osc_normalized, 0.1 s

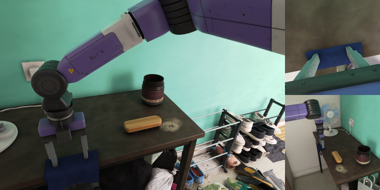R 828 -138 14, -1 0 -100, -70 -71 0, 76. Camera 496 119 443, 33 -81 -48, -92 -40 4

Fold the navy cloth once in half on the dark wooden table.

[0.046, -0.046, 0.000, 0.000, 0.000, 0.000, -0.39]
